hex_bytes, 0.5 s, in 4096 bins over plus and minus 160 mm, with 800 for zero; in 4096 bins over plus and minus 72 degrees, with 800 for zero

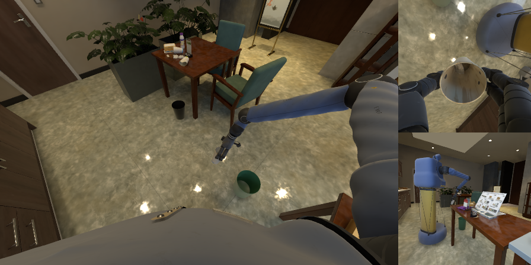R 149 875 457, -32 93 -18, -31 -29 -91, 71, tips 0 -52 177, 15 42 178, -15 43 178. Base. Camera 1587, 0 80 60, 100 0 0

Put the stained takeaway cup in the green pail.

D10596A7E8067CD9098A4800800800800800800800800800800800800
